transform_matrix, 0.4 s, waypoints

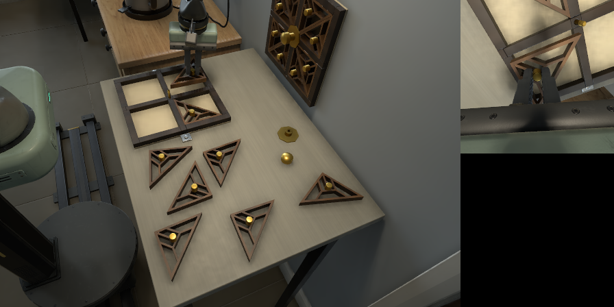R 504 56 884, -6 4 -100, -95 29 7, 12. Camera 309 -608 1403, 27 56 -79, 92 -39 4
matrix: -0.295 -0.954 -0.059 0.504 -0.955 0.292 0.045 0.056 -0.025 0.070 -0.997 0.884; gripper: 0.012

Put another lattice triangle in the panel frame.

matrix: -0.303 -0.951 -0.057 0.504 -0.953 0.300 0.046 0.055 -0.027 0.068 -0.997 0.867; gripper: 0.000
